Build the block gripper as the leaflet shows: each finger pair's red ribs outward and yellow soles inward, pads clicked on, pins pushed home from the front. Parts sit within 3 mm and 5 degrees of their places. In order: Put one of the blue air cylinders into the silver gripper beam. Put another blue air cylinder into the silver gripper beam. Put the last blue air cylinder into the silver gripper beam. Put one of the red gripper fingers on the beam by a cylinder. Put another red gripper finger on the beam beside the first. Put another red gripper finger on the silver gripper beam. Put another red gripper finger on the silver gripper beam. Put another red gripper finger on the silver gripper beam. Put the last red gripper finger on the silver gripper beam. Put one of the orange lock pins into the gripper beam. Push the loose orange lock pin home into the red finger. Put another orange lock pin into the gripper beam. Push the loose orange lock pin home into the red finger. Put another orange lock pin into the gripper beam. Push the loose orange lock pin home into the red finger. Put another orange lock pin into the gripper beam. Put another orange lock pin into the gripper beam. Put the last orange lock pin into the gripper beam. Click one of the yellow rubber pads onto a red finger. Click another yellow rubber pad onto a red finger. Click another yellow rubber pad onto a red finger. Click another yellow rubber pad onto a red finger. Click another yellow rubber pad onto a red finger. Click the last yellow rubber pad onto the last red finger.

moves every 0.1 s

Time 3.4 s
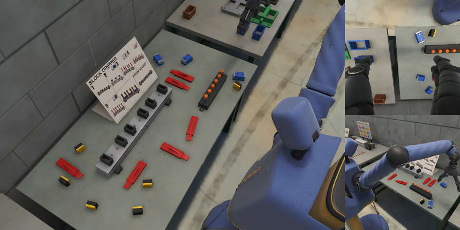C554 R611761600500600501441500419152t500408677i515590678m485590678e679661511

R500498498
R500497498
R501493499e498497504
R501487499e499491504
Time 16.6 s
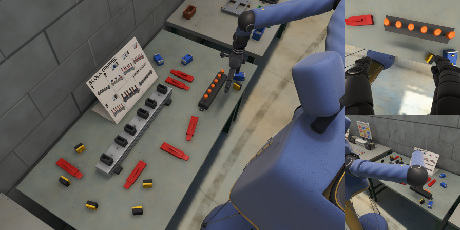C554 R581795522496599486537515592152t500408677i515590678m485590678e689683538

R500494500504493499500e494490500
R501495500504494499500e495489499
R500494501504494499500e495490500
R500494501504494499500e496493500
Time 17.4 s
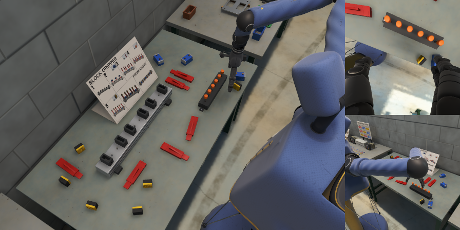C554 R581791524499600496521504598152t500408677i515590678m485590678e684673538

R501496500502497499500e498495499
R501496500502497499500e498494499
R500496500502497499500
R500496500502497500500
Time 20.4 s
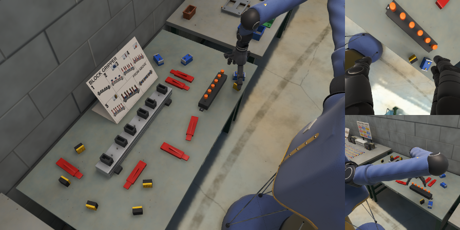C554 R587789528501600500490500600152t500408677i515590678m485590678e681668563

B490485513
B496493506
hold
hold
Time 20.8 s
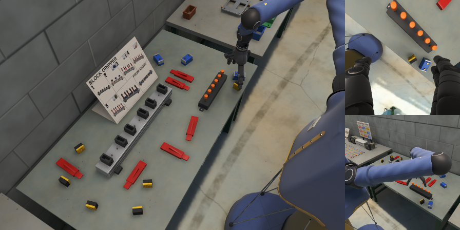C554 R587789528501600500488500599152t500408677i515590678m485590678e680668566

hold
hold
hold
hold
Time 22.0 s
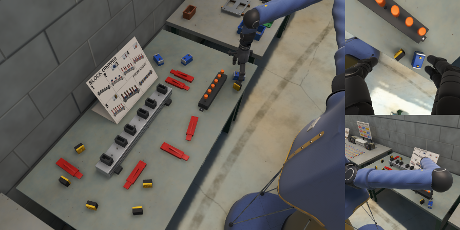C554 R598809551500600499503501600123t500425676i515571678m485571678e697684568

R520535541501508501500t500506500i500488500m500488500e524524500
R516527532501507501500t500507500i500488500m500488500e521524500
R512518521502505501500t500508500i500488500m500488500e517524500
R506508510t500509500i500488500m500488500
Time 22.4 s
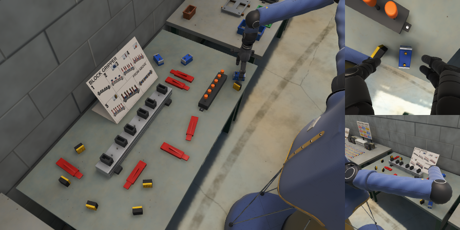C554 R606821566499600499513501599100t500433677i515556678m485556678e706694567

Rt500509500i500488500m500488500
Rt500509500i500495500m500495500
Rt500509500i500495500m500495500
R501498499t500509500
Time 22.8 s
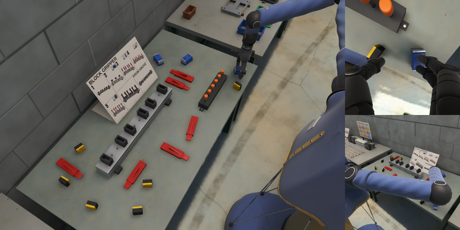C554 R606822567499600501514500599080t500444677i515547678m485547678e707695567

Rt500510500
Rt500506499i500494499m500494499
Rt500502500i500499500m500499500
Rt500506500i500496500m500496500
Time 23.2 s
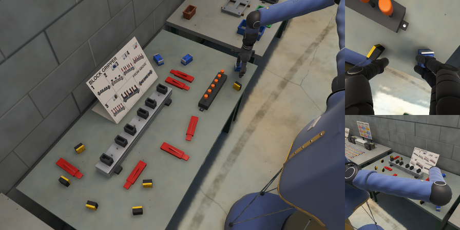C554 R606822567499600501514500599066t500453676i515542678m485542678e707695567

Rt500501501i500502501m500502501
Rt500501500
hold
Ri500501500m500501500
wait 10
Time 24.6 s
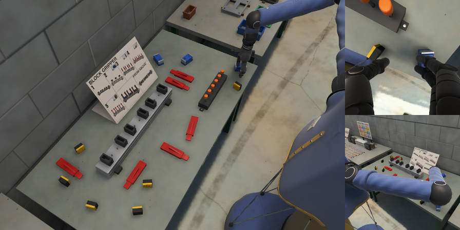C554 R606822567499600501514500599067t500455677i515544678m485544678e707695567

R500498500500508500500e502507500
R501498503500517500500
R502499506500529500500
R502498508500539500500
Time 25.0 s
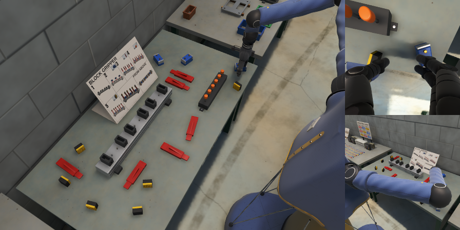C554 R607822569499600501546500589067t500455677i515544678m485544678e708697567

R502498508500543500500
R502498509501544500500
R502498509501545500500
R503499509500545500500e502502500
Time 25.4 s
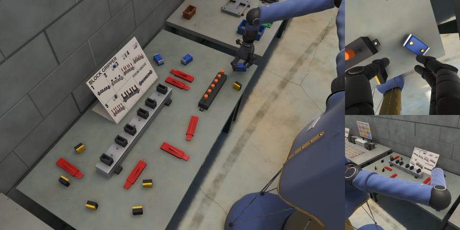C554 R608822574499600501592500539067t500455677i515544678m485544678e709699567

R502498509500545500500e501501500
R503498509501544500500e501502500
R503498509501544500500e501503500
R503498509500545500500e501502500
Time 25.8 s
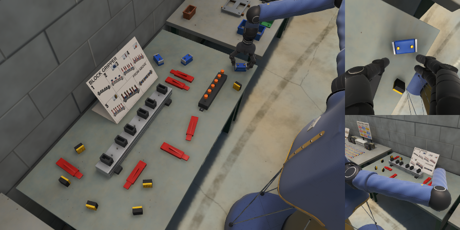C554 R609822578500600501596501472067t500455676i515544678m485544678e710700567

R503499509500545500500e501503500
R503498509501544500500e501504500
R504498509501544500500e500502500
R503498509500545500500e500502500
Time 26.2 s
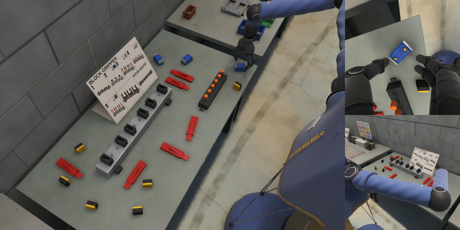C554 R610822583500600501556501417067t500455676i515544678m485544678e711701567

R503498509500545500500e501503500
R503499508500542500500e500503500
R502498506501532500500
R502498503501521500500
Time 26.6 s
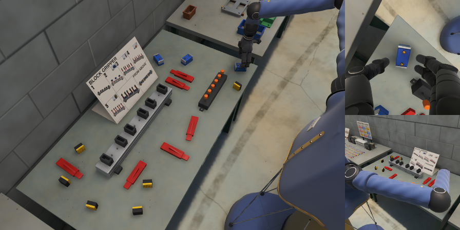C554 R611822587500600501504501400067t500455676i515544678m485544678e711701567

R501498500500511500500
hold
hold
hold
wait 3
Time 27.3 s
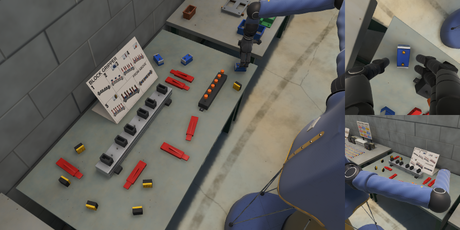C554 R611822587500600501498501400067t500455676i515544678m485544678e712702567

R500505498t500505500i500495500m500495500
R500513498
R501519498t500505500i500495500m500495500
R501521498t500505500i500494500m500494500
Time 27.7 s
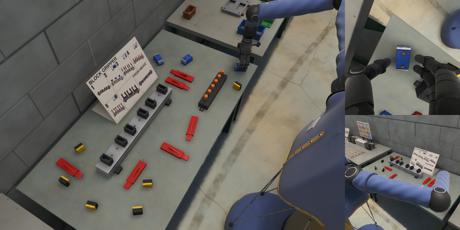C554 R611828587501600501498501400058t500459677i515540678m485539678e710703567

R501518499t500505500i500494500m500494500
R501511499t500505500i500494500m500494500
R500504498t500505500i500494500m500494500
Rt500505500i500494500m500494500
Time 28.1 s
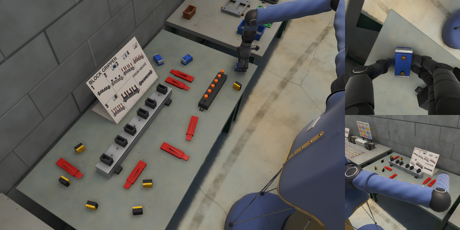C554 R611834587501600501498501400045t500465677i515533678m485533678e708704568

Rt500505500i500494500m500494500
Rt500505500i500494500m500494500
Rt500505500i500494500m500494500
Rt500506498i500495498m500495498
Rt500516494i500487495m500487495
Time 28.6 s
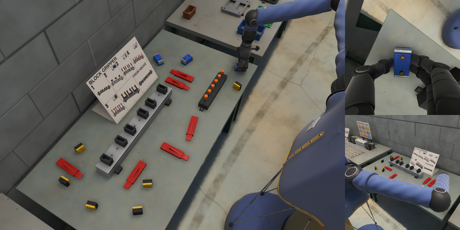C554 R611834586500600501498501400036t500469677i515528679m485528679e709704568

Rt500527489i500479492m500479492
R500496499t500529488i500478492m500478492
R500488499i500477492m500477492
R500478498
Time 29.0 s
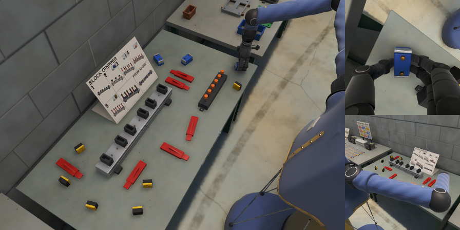C554 R611831587500600501498501400034t500471676i515527678m485527678e709704567

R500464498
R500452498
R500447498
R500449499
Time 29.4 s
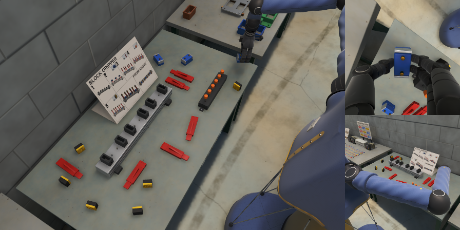C554 R612811586500600501498501400034t500471676i515527678m485527678e714702566

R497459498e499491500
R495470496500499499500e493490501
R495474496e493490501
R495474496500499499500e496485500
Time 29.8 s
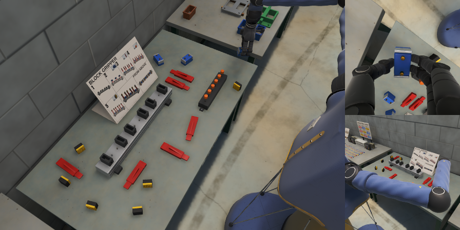C554 R610799585500600501499501400034t500471676i515527678m485527678e714698566

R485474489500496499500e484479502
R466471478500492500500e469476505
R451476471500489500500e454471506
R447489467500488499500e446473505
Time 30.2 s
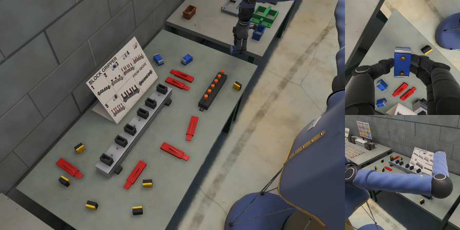C554 R593789576500600502512501401034t500471676i515527678m485527678e701687567

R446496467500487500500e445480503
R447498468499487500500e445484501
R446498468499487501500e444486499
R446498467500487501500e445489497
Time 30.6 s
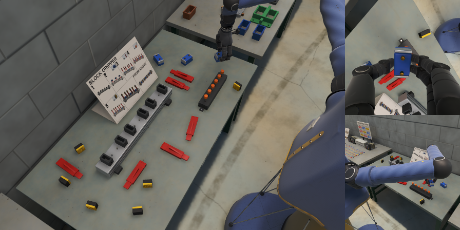C554 R569789563501600501531501405034t500471676i515527678m485527678e676678568

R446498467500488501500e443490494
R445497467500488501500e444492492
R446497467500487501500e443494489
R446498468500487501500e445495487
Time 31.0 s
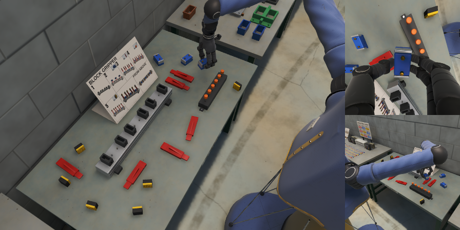C554 R544789549501600502549501413034t500471676i515527678m485527678e649673564

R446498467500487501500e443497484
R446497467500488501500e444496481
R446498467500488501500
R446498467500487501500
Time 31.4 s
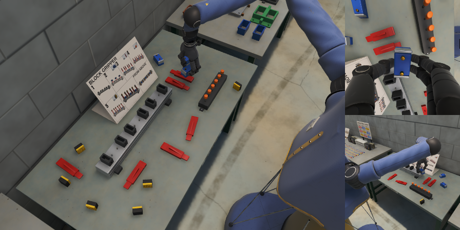C554 R519789535501600501565501424034t500471676i515527678m485527678e623670556

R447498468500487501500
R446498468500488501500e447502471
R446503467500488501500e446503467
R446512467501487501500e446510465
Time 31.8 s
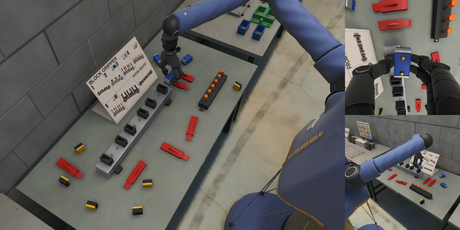C554 R495791521501600501578500438034t500471676i515527678m485527678e599670543

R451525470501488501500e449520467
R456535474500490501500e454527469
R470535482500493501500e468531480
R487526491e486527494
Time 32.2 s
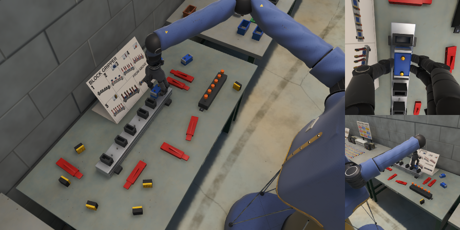C554 R478806512501600501586499449034t500471676i515527678m485527678e579680530

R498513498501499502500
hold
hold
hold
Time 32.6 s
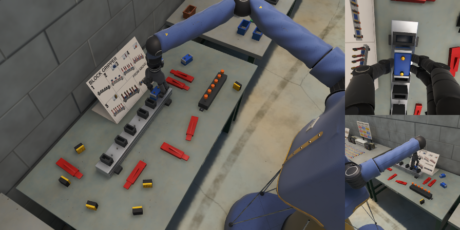C554 R478808512500600502586501450034t500471676i515527678m485527678e579683530

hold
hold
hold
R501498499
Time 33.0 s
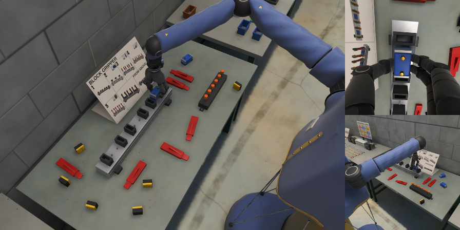C554 R478808512500600502586501450034t500471676i515527678m485527678e579683530

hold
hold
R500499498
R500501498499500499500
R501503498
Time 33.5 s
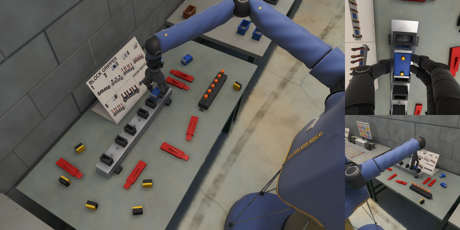C554 R478809512500600501586500449034t500471676i515527678m485527678e578684530

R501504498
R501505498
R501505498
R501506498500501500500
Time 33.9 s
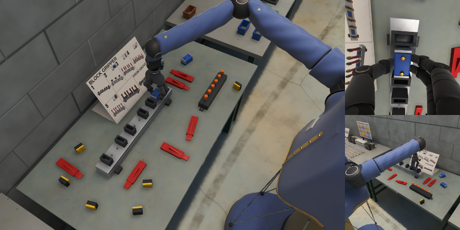C554 R478813512501600501586500449034t500471676i515527678m485527678e578686530

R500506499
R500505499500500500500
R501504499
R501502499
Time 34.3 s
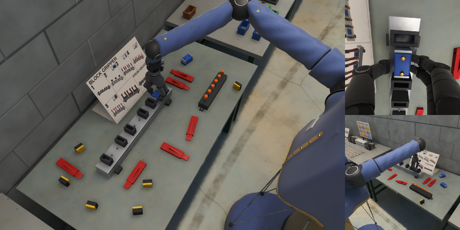C554 R478815512501600501586500449033t500471676i515527678m485527678e577688530

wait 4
R500500499t500514496i500488497m500488497
R500499499t500499500i500499500m500499500
Rt500498500i500501500m500501500
R500499498t500498500i500502500m500502500
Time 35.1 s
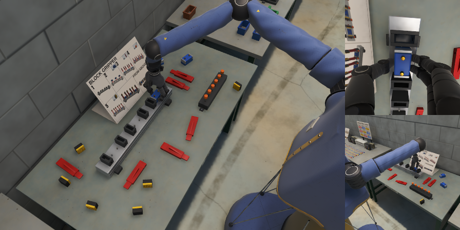C554 R478815512501600501586500449038t500469676i515529678m485529678e577688530

Rt500497500i500503500m500503500
Rt500493500i500508500m500508500
R501498499
Rt500496501i500505500m500505500
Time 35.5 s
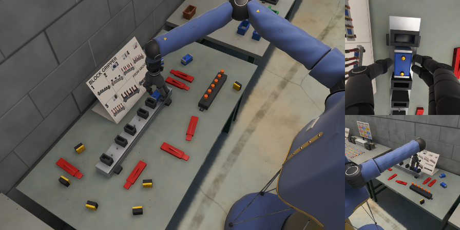C554 R478815512501600501586500449051t500462676i515536678m485536678e577688530

hold
hold
R500490499t500496500i500504500m500504500
R500480499t500493500i500507500m500507500
R502470500
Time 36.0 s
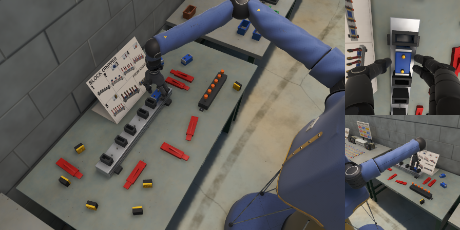C554 R478811512501600501586500449058t500459677i515540678m485540678e578686530

R504466504t500496500
R510476518500502500500
R518490534500503500500
R524497547500504500500e523498520
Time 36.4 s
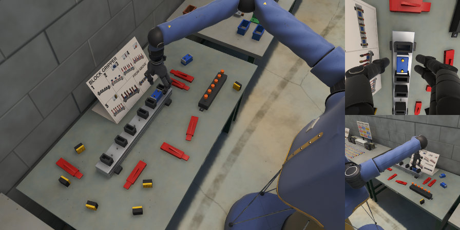C554 R482802520500600501585500447066t500455677i515543678m485543678e585680535

R527498553500505500500
R528498553500505500500
R528498553500504500500
R527497554501504500500
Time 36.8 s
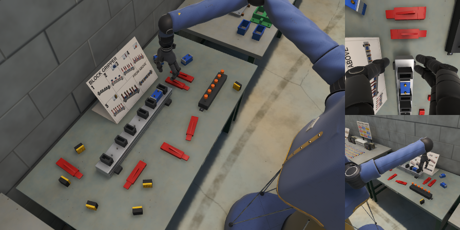C554 R494802544500600500581500441066t500455677i515543678m485543678e598680545

R527497554501505500500e522502515
R528498553501505500500e521503514
R528499553501504500500e520505513
R528499554500504500500e519506512
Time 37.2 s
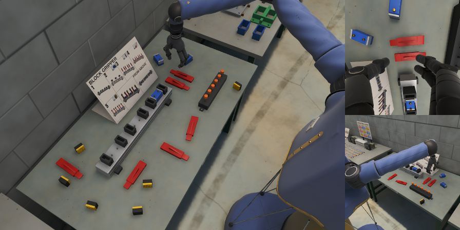C554 R507801569500600501577501436066t500455677i515543678m485543678e610680552

R528501554500505500500e517509511
R528511554501505500500e514515510
R527524553501505500500e508522508
R523533546501504500500e505533508
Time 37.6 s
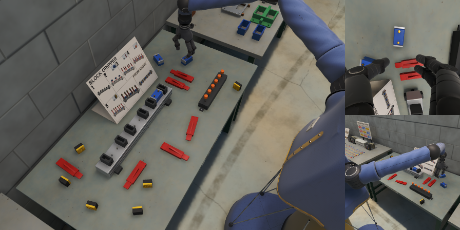C554 R519807593500600500572500430066t500455677i515543678m485543678e618685557

R519537537502503500500e502539507
R512531521
R505520507501501501500
R501507499
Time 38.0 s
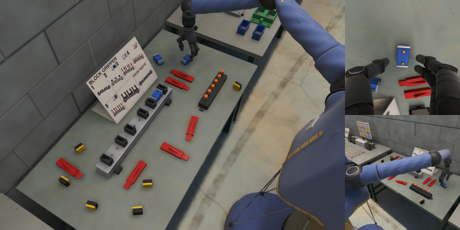C554 R525821605500600501569501428066t500455677i515543678m485543678e619696559

hold
hold
R500499498
hold
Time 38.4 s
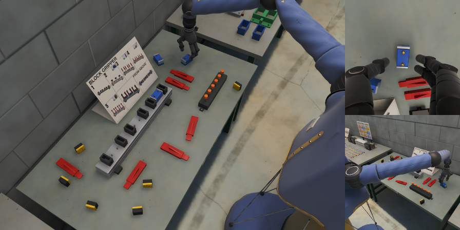C554 R525822604499600501569501428066t500455677i515543678m485543678e620696560

hold
hold
hold
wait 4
R501504498t500505500i500495500m500495500
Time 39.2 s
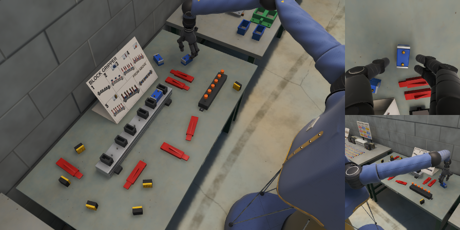C554 R525822604499600501569501428066t500455677i515543678m485543678e620696560

R501512498
R501519498t500505500i500495500m500494500
R501521499t500505500i500494500m500494500
R501518499t500505500i500494500m500494500
